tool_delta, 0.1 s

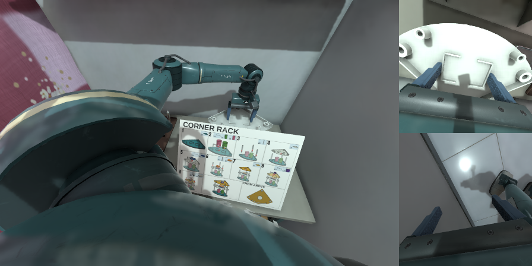R 238 940 -370, 3 100 -1, -94 3 34, 110. L 193 412 502, 0 100 1, -99 0 15, 98. Base. Head 52 46. Camera 1383, 0 71 70, 100 0 0

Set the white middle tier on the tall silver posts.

R499500499500501500500 L500501530500502500490 B500500500
